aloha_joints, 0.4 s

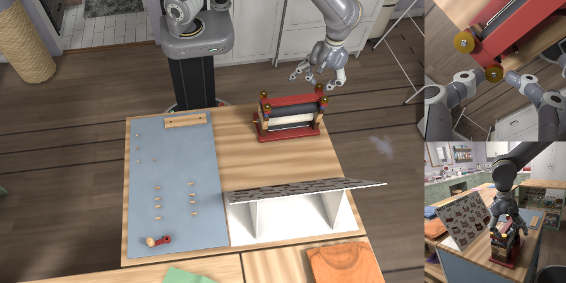R joints -55 28 -6 95 -15 67 162, 421 440 203, 0 1 -100, -68 -73 0, 28, tips 0 -27 175, 30 95 176, 0 24 177, -30 95 176. Torso joints 806. Base. Camera 1158 -5 1055, -54 4 -84, 13 99 -4
[-0.964, 0.484, -0.108, 1.653, -0.259, 1.178, 2.828, 0.18, 0.000, -0.027, 0.175, 0.030, 0.095, 0.176, 0.000, 0.024, 0.177, -0.030, 0.095, 0.176, 0.806, 0.000, 0.000, 0.000]

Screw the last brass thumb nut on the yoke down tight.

[-0.918, 0.484, -0.053, 1.649, -0.289, 1.181, 2.579, 0.21, 0.000, -0.029, 0.175, 0.030, 0.113, 0.166, 0.000, 0.026, 0.177, -0.030, 0.114, 0.166, 0.806, 0.000, 0.000, 0.000]
